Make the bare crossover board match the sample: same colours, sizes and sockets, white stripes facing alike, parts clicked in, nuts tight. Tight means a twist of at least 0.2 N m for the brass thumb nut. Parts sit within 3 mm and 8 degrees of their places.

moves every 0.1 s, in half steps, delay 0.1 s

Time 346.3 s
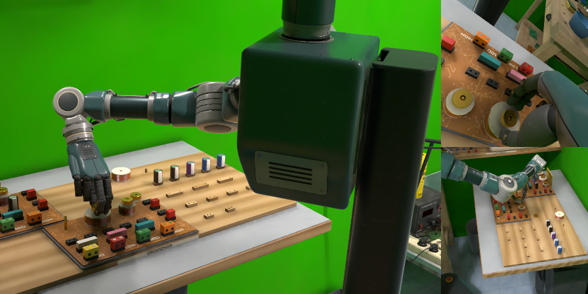C521 R438659573500600500550500413034t515522625i524571625m506571625r490540566l478539559e503606587

R503502499500508500500t500506500i500495500m500495500
R503502499500508500500t500506500
R501498496500506500500t500506500i500495500m500495500
R501498496500506500500t500501500i500495500m500495500
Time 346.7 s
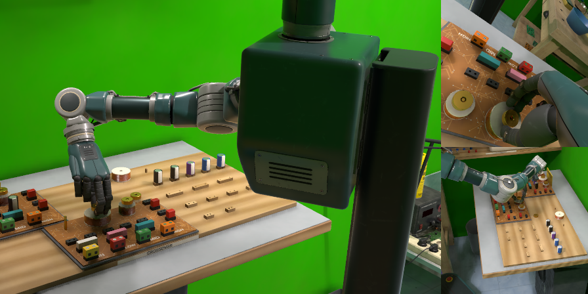C521 R439660574500600500547500411026t515526625i524567625m506567625r490540566l478539559e503607587

R501498496500506500500i500495500m500495500
R501498496500506500500t500500499i500495500m500495500
R503498497500510500500i500494500m500495500
R503498499500524500500t500504499i499499499m500499499
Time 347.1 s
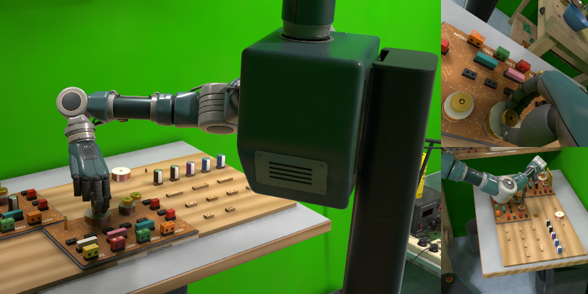C521 R439660573500600500543500410021t515526625i524562626m506562625r490540566l478539559e504607587

R501500498502540501500t501511498i499497499m500498499r500500499
R500500500502560501500t502519496i498495498m500495497r500500497l501500497e548508520
R501498498500578500500t503521494i498491497m499491496
R501498496499594502500r500500497
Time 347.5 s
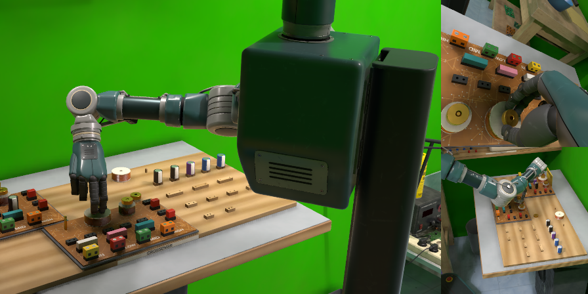C521 R438660574500600501517501402019t514528624i524561626m506562625r490540565l479539559e510609590

R501498496499606502500i498489496m499490496r500500497l500500498
R501498496499610502500l500500498
R501498498499610502500r500500497l500500498
R501498498499608502500i499490497r500500497l501501498
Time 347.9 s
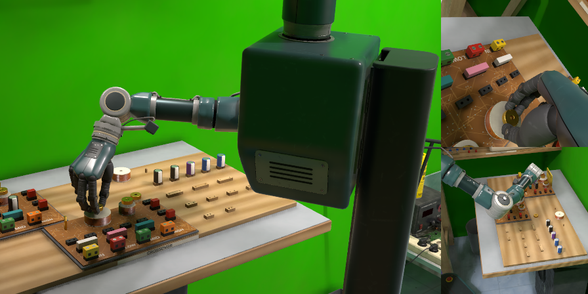C521 R438660574500600500449501414017t514529624i523561625m505562625r490540561l479540555e529612594

R501500496499606502500e562538476
R501500496502606501500r500501497l500501498e546568450
R501500496502610501500
R501500496502612501500e505570432
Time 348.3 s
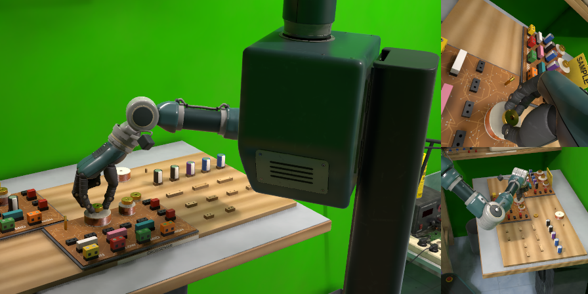C521 R438660574500600500404500473017t514529624i524561625m505562625r490540558l479541553e542619590

R501500496502612501500r499501499l500501499
R501500498500612500500
R501500498501612498500
R501500496503612499500r500501499l500500499
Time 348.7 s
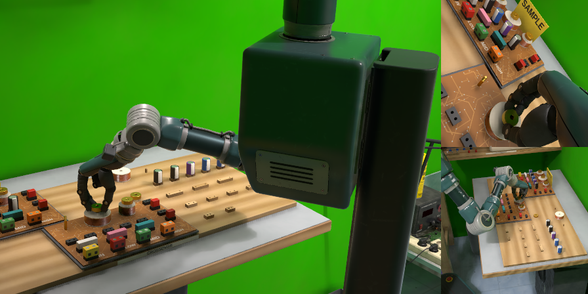C521 R438660574499600499413500548017t514529624i524561626m505562625r490542557l478542552e540632576

R501500496503610497500
R503500497501594498500
R503500497501572498500e438506450
R503498497501542498500
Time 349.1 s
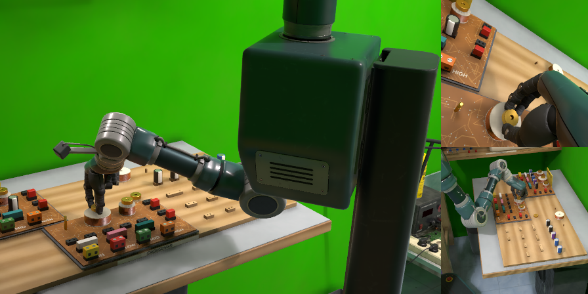C521 R438660574499600500468500595017t514529624i524561626m505562625r490542556l478542551e525640558

hold
hold
R501498496501494498500t502515496i498491497m500492497
R499498496501486498500t501506499i499497499m500497499
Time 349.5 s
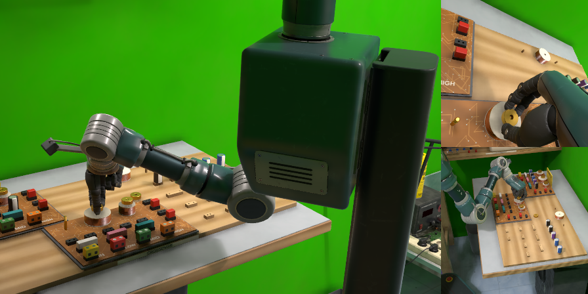C521 R438660574499600500486500599017t515529624i525561626m505561625r490542556l478542551e521640555

R501498496501468498500t500499500i500501500m500501500
R501498496500448500500i500501500m500501500
R501498496500424500500t499498500i500501500m500502500
R501500498500404500500t499498500i500502500m500502500e573474579
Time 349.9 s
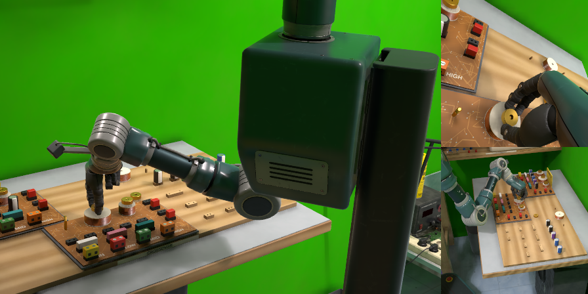C521 R438660574500600500466500594020t516528625i525563626m505563626r490542556l478542551e525640559

R501500496500394500500t499495500i500505500m500506500r500500501l500500501
R501498496499392502500t500493500i499509500m500508500r500500503l500499504
R501498496497392501500t500496500i499507500m501506500r500499504l501497504
R501496498497394501500r500498507l500499504
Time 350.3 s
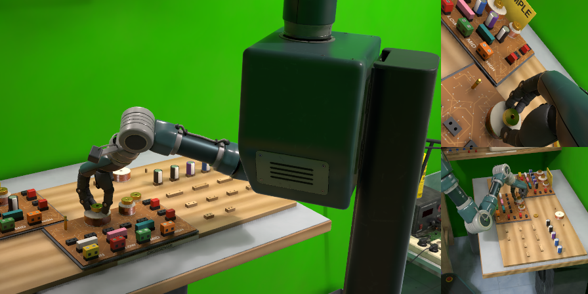C521 R438660573501600501413500548030t515523625i524569626m505569626r490542557l478541552e539633575

R501496498497394501500r500500504l500500502
R500498500499394502500i500499500r500500504l500500502
R500498500499392502500r500500502
R500498500498392499500r500500502l501500502e449470521
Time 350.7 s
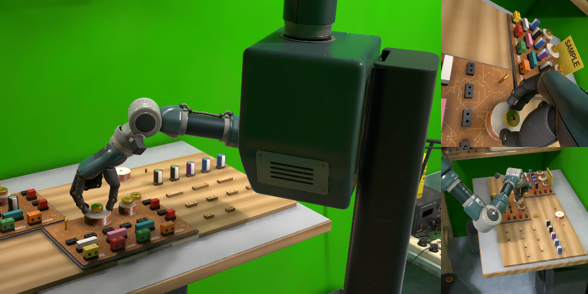C521 R438660573501600501403501475035t515522625i524572626m506572626r490541563l478540556e542620590

R501496498498392499500r500500502
R501498496498392499500r500499501l500500502
R501498496498392499500r500499501
R501498496498392499500
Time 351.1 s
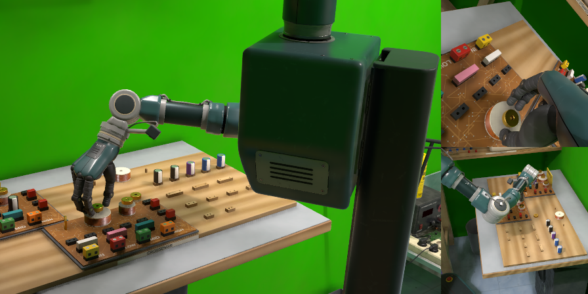C521 R438660574500600501447501415035t515522625i524571626m506572626r490541566l479540558e529615592

R501496496500392500500l501500501
R501498496501396498500
R501498498501410498500
R501498498501432498500e439472482
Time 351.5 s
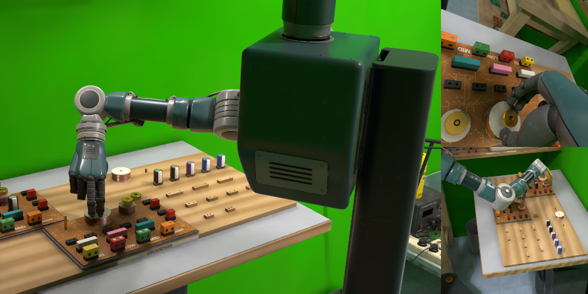C521 R438660573499600500519500402035t515522625i524571626m506572626r490540566l479539559e510610589

R503496499503462499500
R503496499503486499500
hold
hold
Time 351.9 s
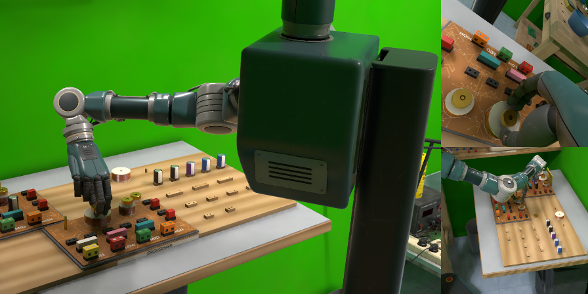C521 R438660573499600500549500413035t515522625i524571626m506572626r490540566l479540559e503607587

R501500496501504498500t500503500i500495500m500496500
R503500497500508500500t500506500i500493500m500494500
R503500499500508500500i500493500
R503500499500506500500t500505500i500493500m500494500
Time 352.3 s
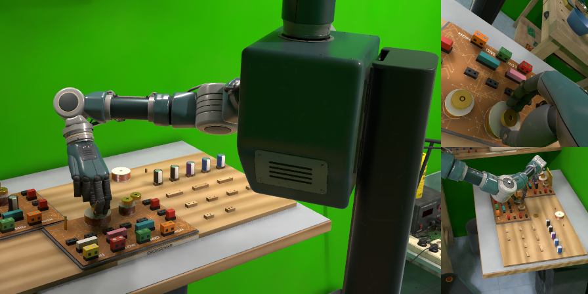C521 R438660573500600500547500412029t515524625i524567626m506568626r490540566l479540559e503607587

R501500498500504500500t501500500i500493500m500494500
R501500496500506500500t500499500i500492500m500494500
R501500498502508501500i500498499
R501500498502512501500t500510498i499494498m500497498r500500499l500500499
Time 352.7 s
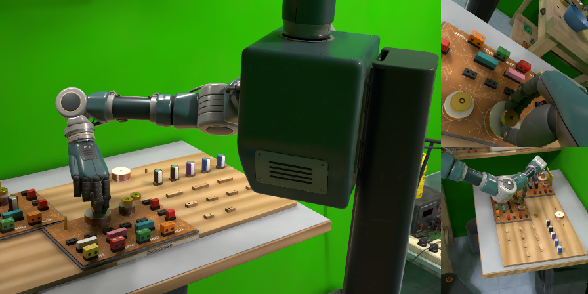C521 R438660573500600500543500410021t515525625i524561627m506562626r490540566l479540559e504607587

R500500500500522500500t501518496i498492497m500495497r500500497l500500497
R502498501500538500500t502522494i498489496m499493496
R503498499500560500500m499492496r500500497
R501500496499580502500t503518494i497488496m499491496r500500497l501501498
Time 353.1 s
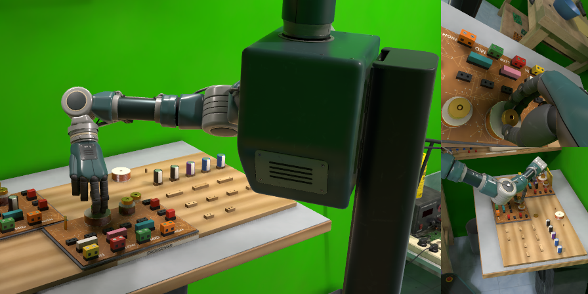C521 R438660574500600500528500404018t514529624i525561626m506562625r490540564l479540557e507609588

R501498496499596502500t504518494m500491496l501501498e586518526
R501498496501604503500r500500497l500501498
R501498498500608500500
R501498498500610500500t505518495r500501497l500500498
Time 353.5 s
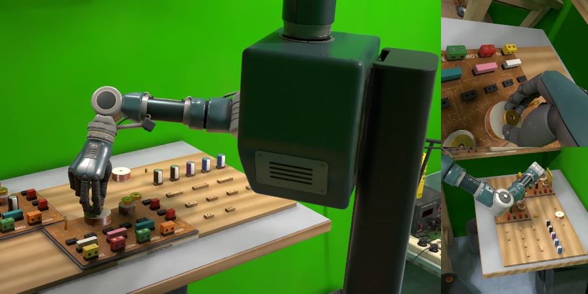C521 R438660574500600501466501406017t513529624i524561626m506561625r490540561l479541555e524612593

R501500496499610502500
R501500496501606503500m500492497r500501498l500501498e565532481
R501500496501604503500
R501500496500606500500r499501498l500501498e526556452
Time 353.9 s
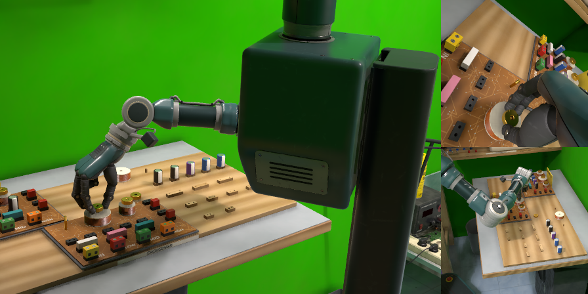C521 R438660574500600500410500456017t514529624i524561626m506561625r490541558l479541553e540615593

R501500496500608500500
R501500496501610498500
R501500496503612499500r500502499
R503500497503612499500
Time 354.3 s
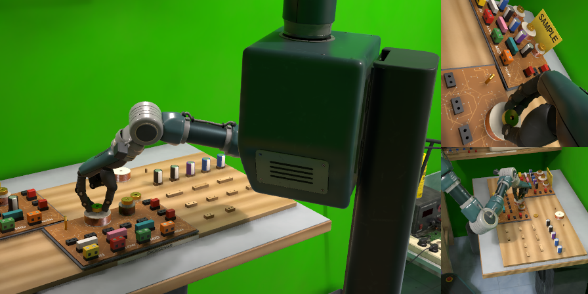C521 R438660574500600499404500529017t514529624i524561626m506562625r490542556l478542551e542627582

R503500497503612499500
R501500496501610498500
R502500494501596498500
R502500494501574496500
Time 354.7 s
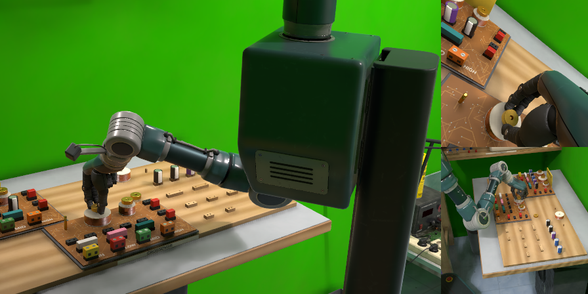C521 R438660574499600500453500588017t515529624i524561626m506561625r490543555l478542551e529638564

R502498494501544496500
hold
R502500494501504498500
hold
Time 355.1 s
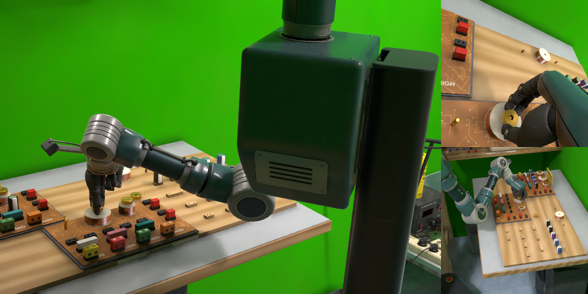C521 R438660574499600500487500599017t515529624i524561626m506561625r490543555l478542551e521640556

Rt503516495i498489496m500493497
R501498496501496498500t501507499i499495499m500497499
R501498496501488498500t500499500i500501500m500501500
R501498496501472498500t500499500i500501500m500501500e521496526
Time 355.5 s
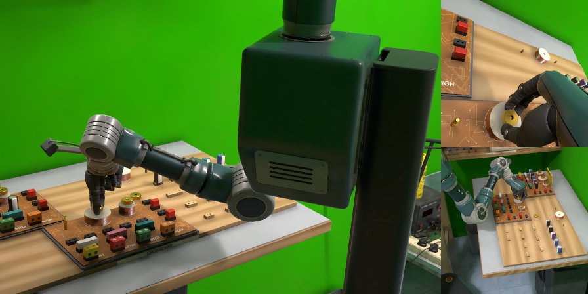C521 R438660574499600500486499599018t515529624i524561626m506562625r490543555l478542551e521640556

R499500496500452500500t500498500i500502500m500502500
R499500496500428500500t500498500i500501500m500502500
R501500496500408500500t500496500i499504500m500504500
R503498497500396500500t500493500i499510499m500508499r500499502l500499501e575460587
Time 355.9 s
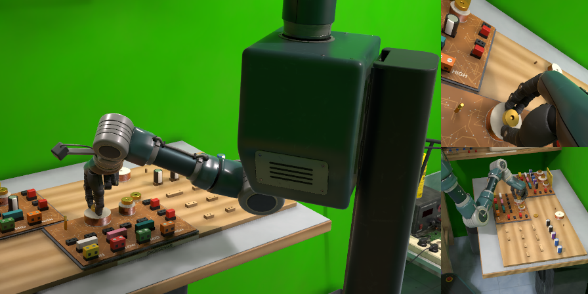C521 R438660574500600501456499590023t515526625i524564627m506565626r490543555l478542551e528639563

R503498499498392499500t500496500i500508499r500498506l501498505
R501498498498392499500m500504500r500498505l500498504
R501498498499392502500r500498507l501498506
R501498498499392502500t500501500
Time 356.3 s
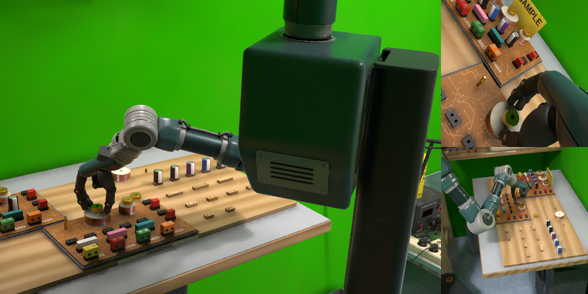C521 R438660573501600501407501536036t515521625i524572626m506572625r490541560l478540554e541629580

R500496500497392501500i500499500r500499504l501500504
R500498500498392499500r500500502l500500502e474452542
R500498500498392499500
R501498496498392499500r500500501
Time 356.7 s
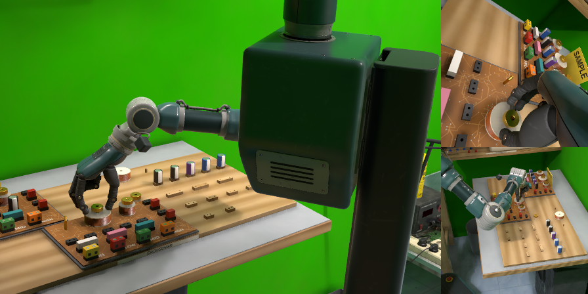C521 R438660573501600501408501461035t515522625i524572626m506572625r490540565l479539559e540616592

R501496498497392501500
R501498496497392501500
R501498496500390500500
R501496496501390498500
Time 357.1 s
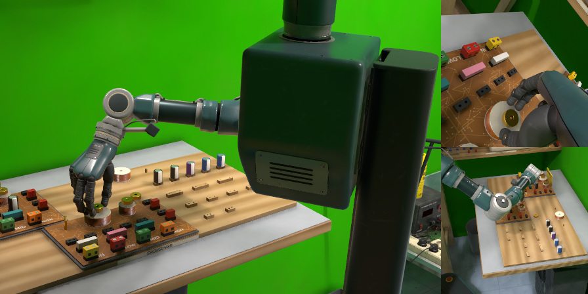C521 R438660574499600500460500408035t515522625i524571626m506572625r490540566l479539559e526613593

R501496498501392498500
R501496498501408498500
R503498499501426498500
R503498499501456498500e459478489
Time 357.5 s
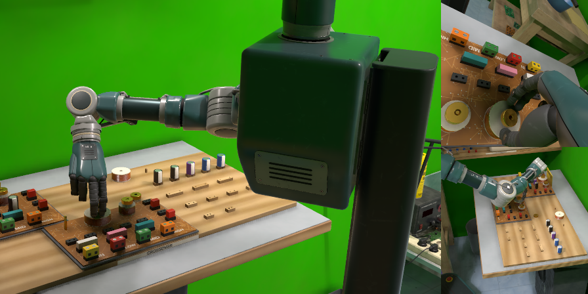C521 R438660573499600500531500405035t515522625i524571626m506572625r490540566l479539559e507609588

R503498497501482498500
R503498499
hold
Rt500502500i500497500m500498500
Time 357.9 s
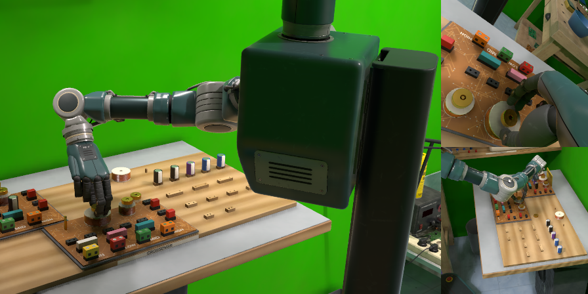C521 R438660573500600500549500413035t515522625i524571626m506572625r490540566l479539559e503606587

R501498498500502500500t500505500i500494500m500495500
R503500499502506501500t500505500i500494500m500495500
R503500499502508501500t500505500i500494500m500495500
R503498499500508500500t500505500i500494500m500495500
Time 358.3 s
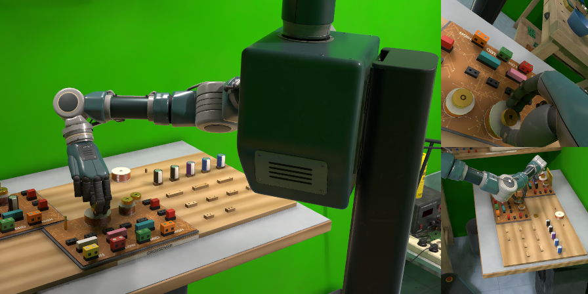C521 R438660574500600500548500412026t515526625i524566626m506568626r490540566l479539559e503606587

R501498498500506500500t500499500i500494500m500495500
R501498496500504500500t500499500i500498500m500494500
R501498496500506500500t501504499i499496499m500499499
R501498498500510500500t501513497i499494498m500497498r500501498l500501499
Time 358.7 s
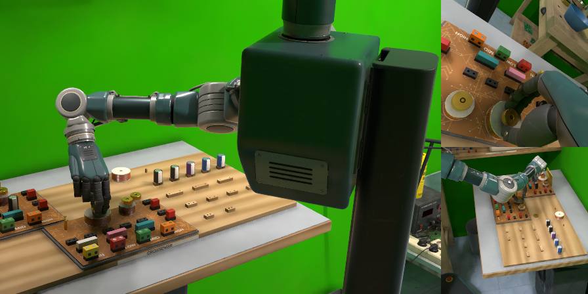C521 R438660574500600500544500410022t515526625i524563626m506563626r490540566l479539559e504606587

R501498498500520500500t502520495i498491497m500495497r500500497l501500497
R501498498500534500500m500493497l501501497
R501500496500556500500i498490497m499492497r500500497
R501500496501576503500t502514496i499491497m499494498r500500497l501500498
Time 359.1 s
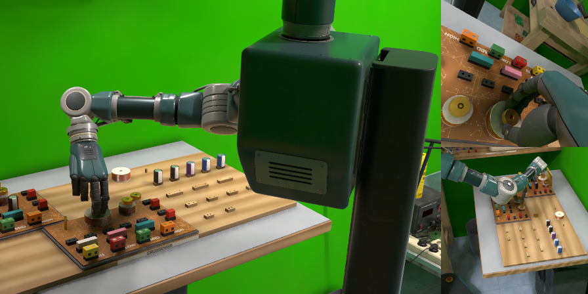C521 R438660574500600500531500405018t514529624i524562626m507563625r490540563l479539557e507608588

R501500496501592503500l500500498
R501500496500604500500t502515496r500500497l500500498
R501500498500610500500t503517495i498491497m500493497l500500498e596510521
R501500498499610502500t503519494i498490497r500501497l500501498
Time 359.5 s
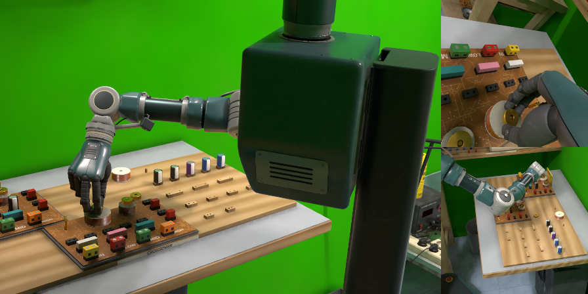C521 R438660574500600501470501405018t514529624i525561626m506562625r490540560l479540555e523612592

R501500496499610502500t503520494m500492497l500501498e584510506
R502498494499610502500r500501498l500501498e567544474
R502500494499608502500i497489496e550564451
R501500496500608500500
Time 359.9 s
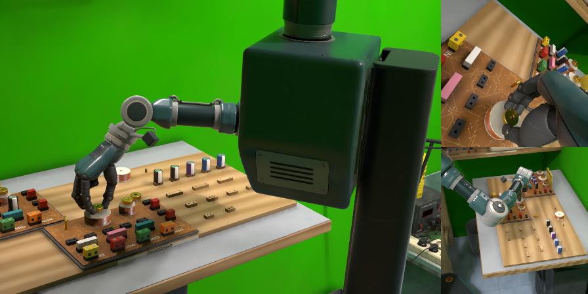C521 R438660574500600500412500453018t514529624i525561626m506563625r490541558l479541552e539615593

R501500496502608501500t505519494r499501499l500501499
R501500498502610501500e484568425
R501500498503612499500
R501500498501612498500r500502499
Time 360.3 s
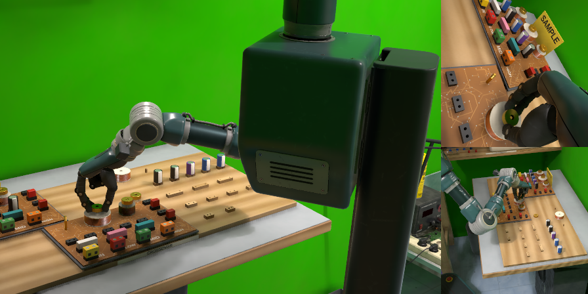C521 R438660574499600500404499527018t514529624i524561626m506563625r490542556l478542551e542629581

R501500498501612498500
R501500496503612499500
R501500496503598497500
R501500496501576496500
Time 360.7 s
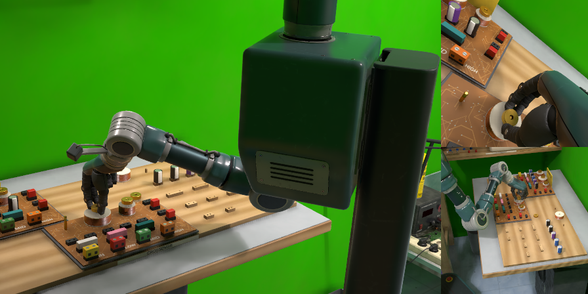C521 R438660574499600499451500587018t515529624i524562626m506562625r490543556l478542551e530640562

R501500496501546498500
R501498496501522498500
Re491496503
Rt502516495i498491497m500494497
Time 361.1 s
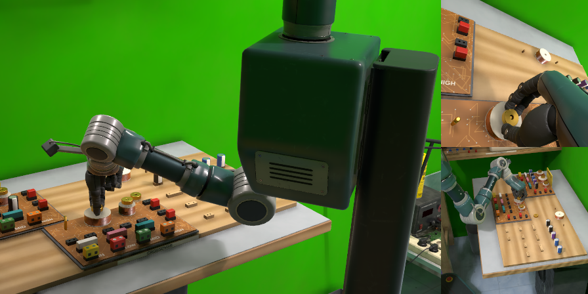C521 R438660574499600500487500599018t515529624i524562626m506562625r490543556l478542551e521641553

Rt502514496i499492498m500495498
Rt501513497m500496498
R501498496500494500500t501506499i499496499m500498499
R501498496500488500500t500499500i499500500m500499500
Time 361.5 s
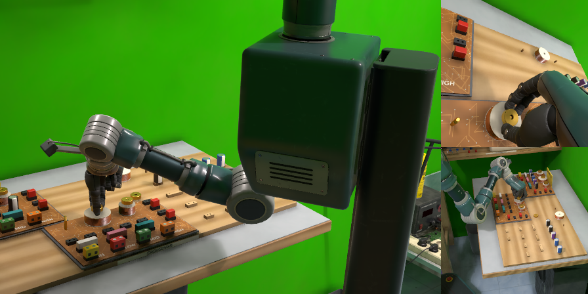C521 R438660574500600500487500599018t515529624i525562626m506562625r490543556l478542551e520640554

R501498498500474500500i499501500m500501500
R501498498501456498500t500498500i500501500m500502500
R501500498500430500500t500498500i500502500m500502500
R501500498500408500500t500496500i500504500m500504500
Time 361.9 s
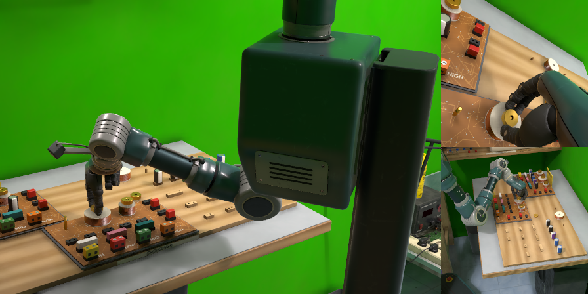C521 R438660574500600500464500593022t515527625i524564626m506564625r490543556l478542551e524640558

R503498499500396500500t500494500i500508499m500508500r500498504l500498504e575464587
R501498498500392500500t500496500m500507500l500499503
R501500496499392502500m500504500r500498507l501498506
R501498496497392501500r500499504
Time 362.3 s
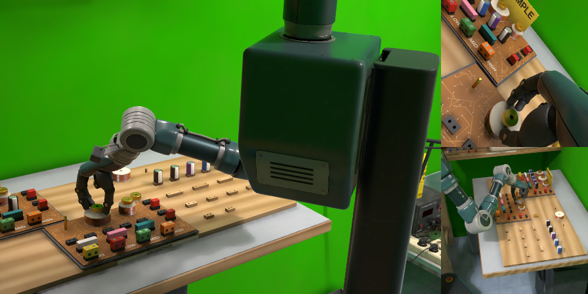C521 R438660574501600501411500545035t515522625i524571625m506572625r490541559l478540554e538634573

R501498496497392501500r500500504l500500503
R500496500497392501500r500500502l500500502
R500498500497392501500r500500502l500500502
R500498500497392501500r500500502e454466525
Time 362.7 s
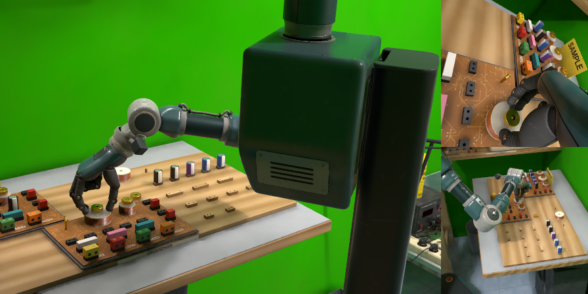C521 R438660573501600501404501471036t515521625i524572625m506572625r490541564l478540558e542621589

R501498498497390501500
R501498496498390499500r500499501
R501496498500390500500
R501498496500390500500
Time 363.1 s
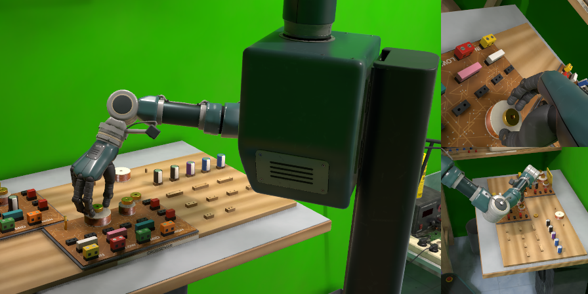C521 R438660574500600501451501413036t515521625i524572625m506572625r490540566l478539559e530615592

R501498496500392500500
R503498497501392498500
R503496499501404498500
R501496498501424498500e432466484
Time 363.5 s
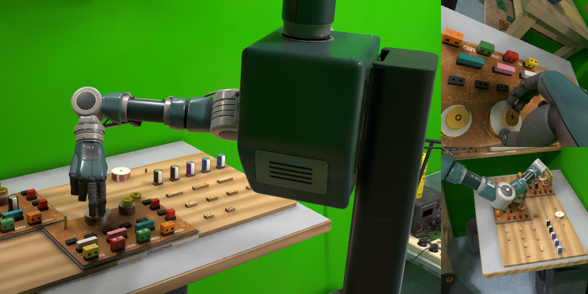C521 R438660574499600500525500403035t515521625i524572625m506572625r490540566l478539559e511611589

R503498499501454498500
R503498499501480498500
hold
hold
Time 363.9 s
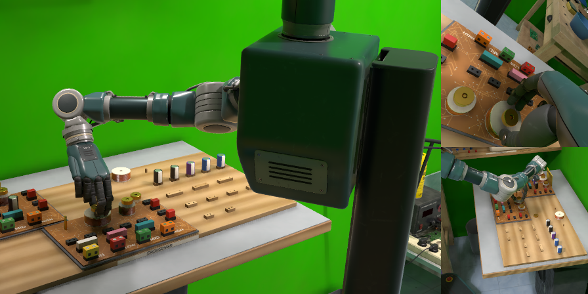C521 R438660574500600499551500414035t515521625i524572625m506572625r490540566l478539559e502606587

R501498496503504499500t500502500m500499500
R501498496502508501500t500506500i500496500m500495500
R503500497500508500500
R503500499500506500500t500506500i500496500m500495500
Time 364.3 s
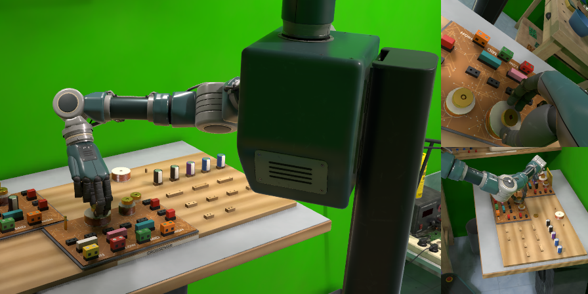C521 R438660574500600500548500413030t515525625i524570625m506569625r490540566l478539559e503606587

R501498498500506500500t500501500i500496500m500495500
R501498498500506500500i500496500m500495500
R503498497500508500500i500496500m500495500
R503498497500510500500i500495500m500495500
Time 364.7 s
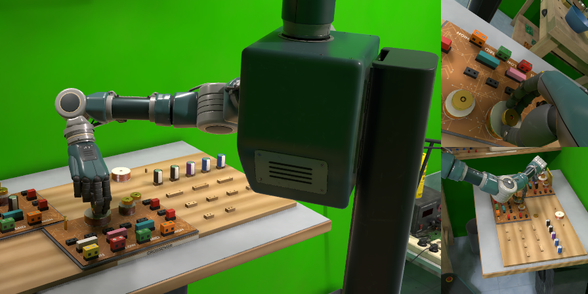C521 R438660574500600500545500411023t515526625i524565625m506563626r490540566l478539559e503607587

R503498499500522500500m500500499e515500511
R501500498500538500500i500495500m500501499
R501500498502560501500t500505499i500499500m500497499
R501498496502580501500t501512497i499496498m500493498r500500498l501500499
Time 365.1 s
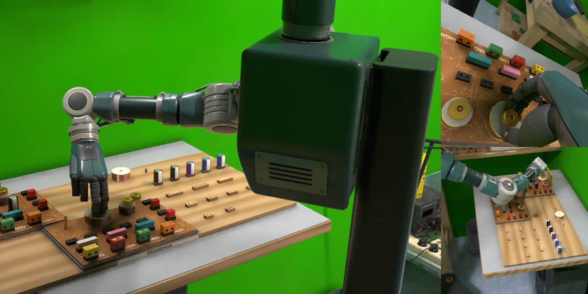C521 R439660574500600500526500403021t515526625i524561626m506563625r490540566l478539559e507607589

R501498498499596502500t501518495i498493497m500490497r500500497l501500497
R501498498499608502500t502520494i498491497m500490496
R501498498499612502500r500500497
R501498498499614502500t502518495r500500497l500500498
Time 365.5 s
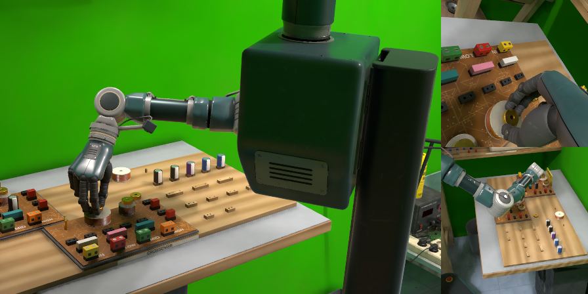C521 R438660574500600501458501409018t515529624i524561625m506562625r490540563l479540556e524611593

R501498496499612502500m499490496l500500498e581510503
R502498494501608503500r500500497l500501498e564544470
R501498496502608501500e544582435
R501500496500612500500t503518495m500489496r500501497l500501498e522588419
